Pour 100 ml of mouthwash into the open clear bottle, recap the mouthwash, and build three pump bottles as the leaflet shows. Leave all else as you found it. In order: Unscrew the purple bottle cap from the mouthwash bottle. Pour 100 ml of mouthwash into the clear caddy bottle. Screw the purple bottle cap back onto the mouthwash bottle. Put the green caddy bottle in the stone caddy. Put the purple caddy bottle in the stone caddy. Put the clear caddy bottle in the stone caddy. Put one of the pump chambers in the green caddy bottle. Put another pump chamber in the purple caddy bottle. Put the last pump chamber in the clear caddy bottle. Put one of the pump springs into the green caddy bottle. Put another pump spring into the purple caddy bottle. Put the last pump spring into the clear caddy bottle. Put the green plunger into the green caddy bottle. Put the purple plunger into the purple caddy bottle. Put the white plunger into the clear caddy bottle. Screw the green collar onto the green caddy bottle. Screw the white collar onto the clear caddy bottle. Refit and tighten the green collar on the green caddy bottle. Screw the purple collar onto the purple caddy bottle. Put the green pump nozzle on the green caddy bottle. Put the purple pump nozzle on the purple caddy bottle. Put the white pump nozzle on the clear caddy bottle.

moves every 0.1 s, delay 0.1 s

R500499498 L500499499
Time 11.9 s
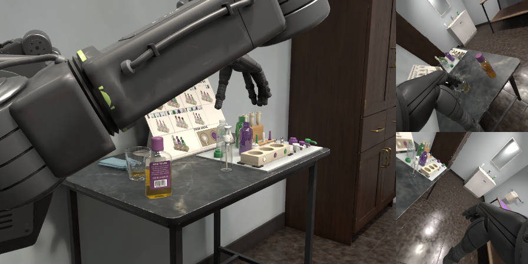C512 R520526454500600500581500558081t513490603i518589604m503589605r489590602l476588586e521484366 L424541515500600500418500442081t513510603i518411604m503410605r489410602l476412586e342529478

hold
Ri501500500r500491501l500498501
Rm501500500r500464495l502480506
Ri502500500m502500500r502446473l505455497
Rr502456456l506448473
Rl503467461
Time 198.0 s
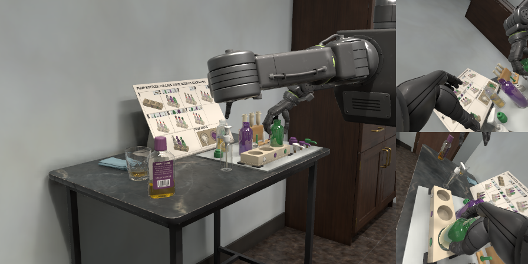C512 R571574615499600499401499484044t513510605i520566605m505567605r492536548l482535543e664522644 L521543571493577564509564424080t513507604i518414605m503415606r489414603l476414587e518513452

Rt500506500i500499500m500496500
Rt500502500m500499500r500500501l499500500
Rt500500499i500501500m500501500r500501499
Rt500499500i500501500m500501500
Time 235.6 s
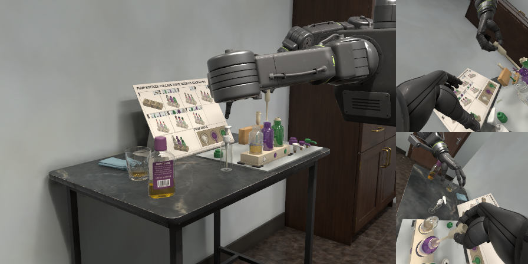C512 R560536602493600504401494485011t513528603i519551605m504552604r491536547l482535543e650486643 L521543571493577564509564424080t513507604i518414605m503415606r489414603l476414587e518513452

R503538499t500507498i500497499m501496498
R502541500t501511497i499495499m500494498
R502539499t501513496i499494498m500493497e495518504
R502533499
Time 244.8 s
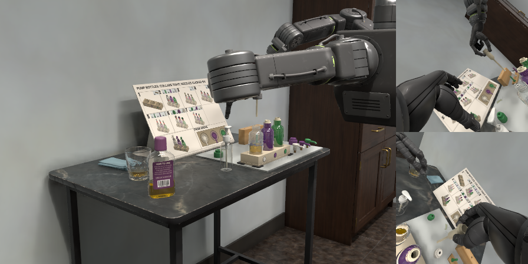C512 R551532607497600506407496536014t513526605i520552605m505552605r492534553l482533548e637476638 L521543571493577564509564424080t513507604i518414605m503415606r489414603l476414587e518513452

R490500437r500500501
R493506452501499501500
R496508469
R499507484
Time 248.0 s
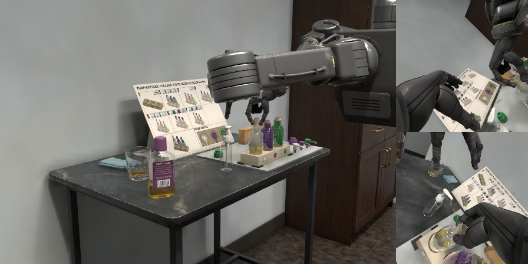C512 R549560589495600504407494536014t513526605i520552605m505552605r492534554l482533549e616488634 L521543571493577564509564424080t513507604i518414605m503415606r489414603l476414587e518513452

Rt500499500i500501500m500501500
Rt500498500i500502500m500502500
Rt500497500i500503500m500503500
Rt500496500i500504500m500504500
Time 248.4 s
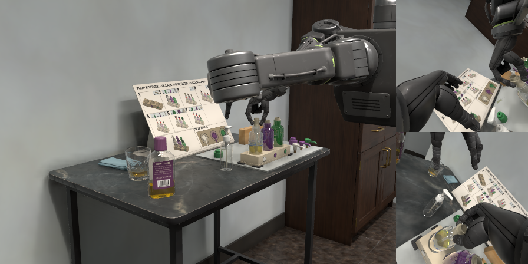C512 R549560589495600504407494536017t512524605i520554605m505554606r492534554l482533549e616488634 L521543571493577564509564424080t513507604i518414605m503415606r489414603l476414587e518513452

Rt500492500i500509501m500509500r500500501
Rt500492500m500508500l500500501
Ri500506500
hold
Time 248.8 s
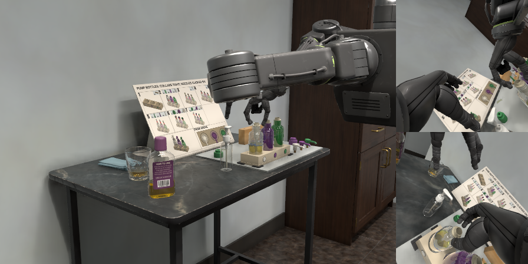C512 R549560589495600504407494536034t512516605i520562606m505563606r492534555l482533550e616488634 L521543571493577564509564424080t513507604i518414605m503415606r489414603l476414587e518513452

Rr500499500
hold
hold
R501501500
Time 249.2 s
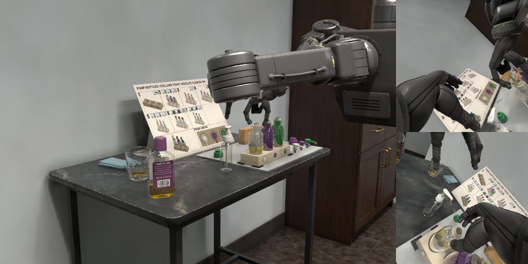C512 R549560589495600504407494536036t512515605i520563605m505563606r492534555l482533550e616488634 L521543571493577564509564424080t513507604i518414605m503415606r489414603l476414587e518513452

Re499498499
R501501500
R501498500
R502488502
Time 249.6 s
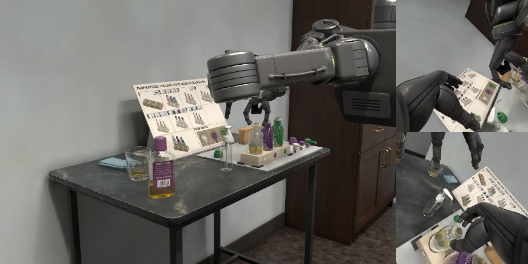C512 R549560589495600504407494536036t512515605i520563605m505563606r492533555l482533550e616488634 L521543571493577564509564424080t513507604i518414605m503415606r489414603l476414587e518513452

R504477507500499500500
R510474523499498499500
R517477540499496499500e549487517
R522483553499495499500e560493520
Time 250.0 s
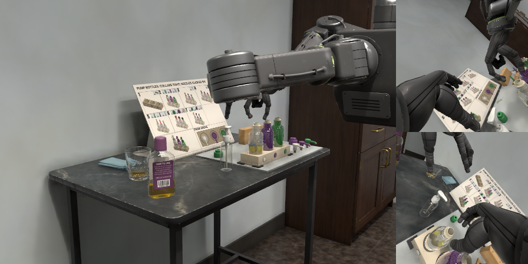C512 R551554595496600504406495534036t512515605i520563605m505563606r492533555l482533550e624484637 L521543571493577564509564424080t513507604i518414605m503415606r489414603l476414587e518513452

R525488559499494499500e564498518
R525499560499494498500e559506515
R524510558499495498500e553514513
R522525554499495498500e541519510
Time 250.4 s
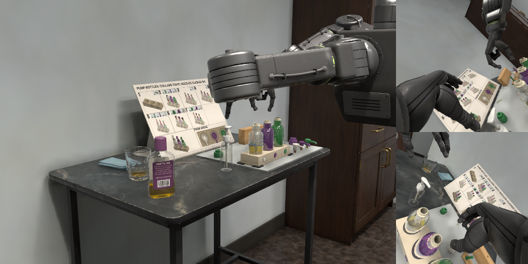C512 R558552614497600502404497528036t512515605i520563605m505563606r492533555l482533550e644485642 L521543571493577564509564424080t513507604i518414605m503415606r489414603l476414587e518513452

R520536549499496499500e533525509
R519545545499496499500e526533508
R518548542500496499500e522535507
R518549540500496499500e518536505
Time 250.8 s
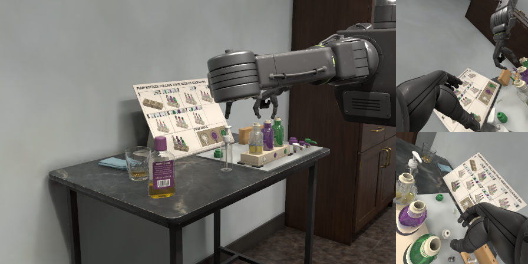C512 R563565629499600501403499523036t512515605i520563605m505563606r492533555l482533550e654494645 L521543571493577564509564424080t513507604i518414605m503415606r489414603l476414587e518513452

R517548538500497499500e516533504
R515542533500498499500
R512534526500498499500
R508521516
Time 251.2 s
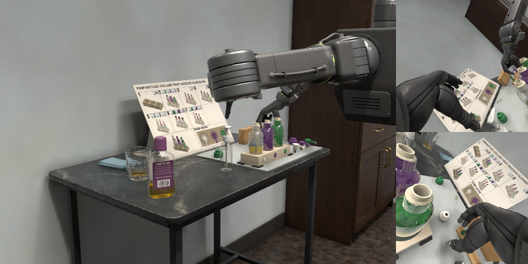C512 R568579640500600500402500520036t512515605i520563605m505563606r492533555l482533550e658503646 L521543571493577564509564424080t513507604i518414605m503415606r489414603l476414587e518513452

R505511508
R502503503
hold
hold
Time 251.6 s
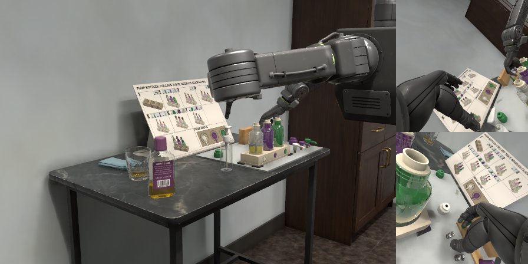C512 R569582642500600500402500519036t512515605i520563605m505563606r492533555l482533550e658504646 L521543571493577564509564424080t513507604i518414605m503415606r489414603l476414587e518513452

hold
hold
hold
R500499498
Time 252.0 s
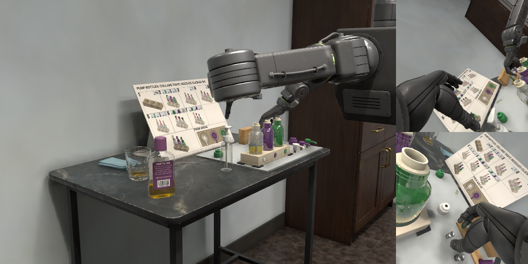C512 R569582642500600500402500519036t512515605i520563605m505563606r492533555l482533550e658504646 L521543571493577564509564424080t513507604i518414605m503415606r489414603l476414587e518513452

hold
hold
hold
hold
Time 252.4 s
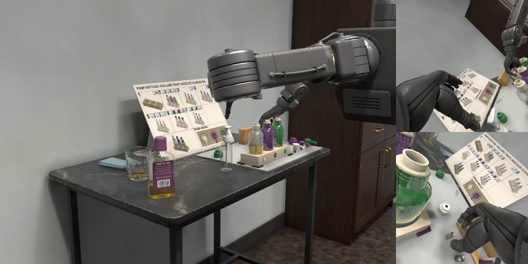C512 R568582642500600500402500519036t512515605i520563605m505563606r492533555l482533550e658504646 L521543571493577564509564424080t513507604i518414605m503415606r489414603l476414587e518513452

R501507499t500505500i500496500m500495500
R501515499t501515497i499494499m500493498l500500499
R501521499t500503500i500499500m500498500l500499500
R500520500t501507499i499497500m500496499
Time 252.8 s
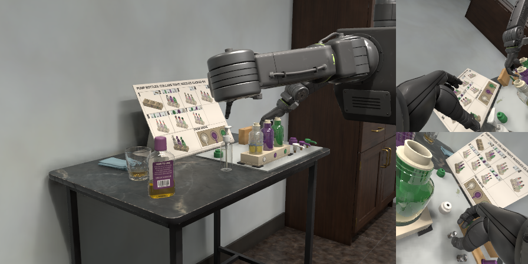C512 R568586642500600500402500519022t513524603i520559605m505558605r492533555l482533550e657506646 L521543571493577564509564424080t513507604i518414605m503415606r489414603l476414587e518513452

R501515500t502520493i499489498m500489496r500501498l500500499
Rt500502500i500499500m500498500r500501500l500501500
R501502499t499492502m500504502r500500501
Rt498485503m500507502l500500501
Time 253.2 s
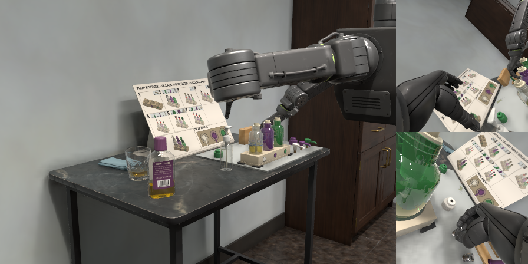C512 R569589642500600500402500519015t513528603i520556605m505555605r492534555l482533550e656508646 L521543571493577564509564424080t513507604i518414605m503415606r489414603l476414587e518513452

Rt499491502
Rt500497500m500501500
Rt500507500i500496500m500495500
Rm500495500
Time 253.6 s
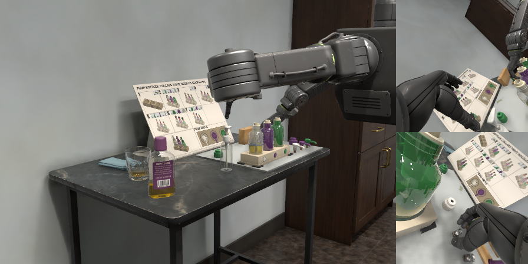C512 R568589642500600500402500519025t512521605i520558605m505558605r492534556l482533550e656508646 L521543571493577564509564424080t513507604i518414605m503415606r489414603l476414587e518513452

Rm500495500
Rt500505500i500496500m500495500
Rt500504500m500495500
Rt500504500i500496500m500495500
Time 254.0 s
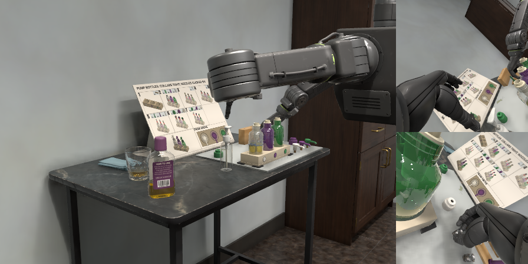C512 R568589642500600500402500519011t512528605i520553605m505551605r492534556l482533550e656508646 L521543571493577564509564424080t513507604i518414605m503415606r489414603l476414587e518513452

Rt500505500i500496500m500495500
Rt500501500m500499500
Ri500496500
Rt500500499i500496500
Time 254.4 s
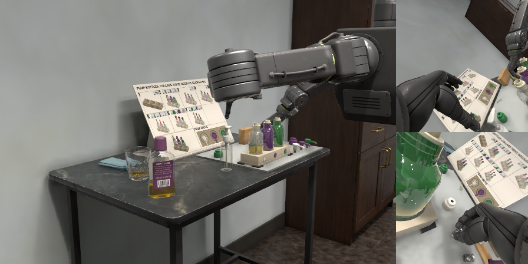C512 R568589642500600500402500519007t512529605i520549605m505550606r492534556l482533550e656508646 L521543571493577564509564424080t513507604i518414605m503415606r489414603l476414587e518513452

Ri500495500
Rt501505499i499500500m500498499
R501492498500499500500t501510498i499499499m500496498r500500498l500500498
R501479496500498500500t501508498i499500499
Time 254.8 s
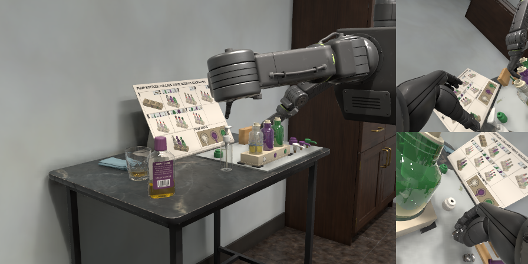C512 R568589642500600500402500519006t513530605i520548606m505549605r492534555l482533550e656508646 L521543571493577564509564424080t513507604i518414605m503415606r489414603l476414587e518513452

R500464490499494498500i500498499r500500497l501500498
R500452480499489495500t500505499l501500498e504476499
R500445470499484493500i499497499r500500498
R500441464498481491500t500506498i499496499r500500498l500500498
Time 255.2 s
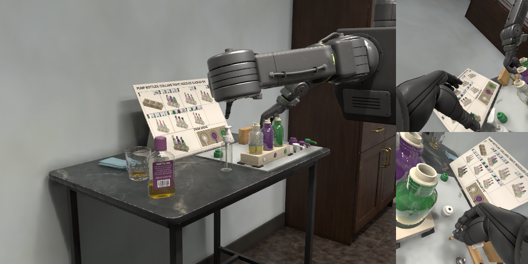C512 R569576637504600500401504510005t513531605i520548605m505549605r492534552l482533547e658501646 L521543571493577564509564424080t513507604i518414605m503415606r489414603l476414587e518513452

R501440462498480491500t500508498m500495499r500500498
R501439462498479490500t500508497l500500498
R501447461498479490500m500495498r500501498l500501498
R501460461498479490500
